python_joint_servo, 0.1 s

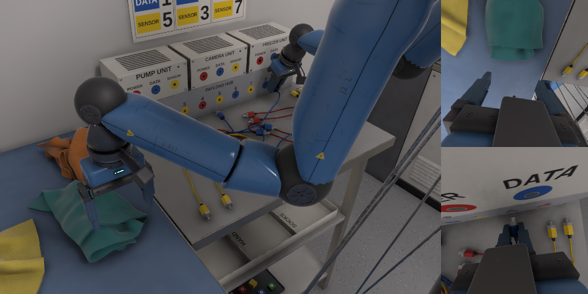R joints -2 21 67 -1 -64 2, 658 -203 53, 43 -1 -90, -1 -100 0, 18. L joints 46 3 111 0 -114 -46, 331 474 132, 0 0 -100, 0 -100 0, 94. Torso joints 808. Base. Camera -162 613 629, 65 -48 -59, -58 -82 2
right.servo_j([-0.030, 0.373, 1.178, -0.023, -1.110, 0.042])
right.gripper.move(0.018)
left.servo_j([0.800, 0.047, 1.937, 0.000, -1.984, -0.799])
left.gripper.move(0.094)
torso.move(0.808)
base.move(0.000, 0.000, 0.000)

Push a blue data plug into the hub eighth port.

right.servo_j([-0.029, 0.392, 1.146, -0.023, -1.098, 0.042])
right.gripper.move(0.000)
left.servo_j([0.799, 0.048, 1.935, 0.000, -1.984, -0.799])
